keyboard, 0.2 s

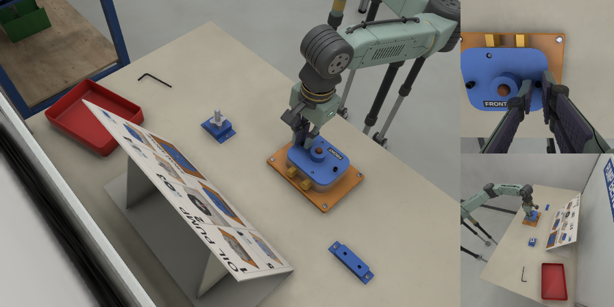R 162 686 518, 0 100 0, -66 0 75, 13. Base. Camera 766, -1 82 57, 100 1 0

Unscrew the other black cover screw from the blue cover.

> f5 x13
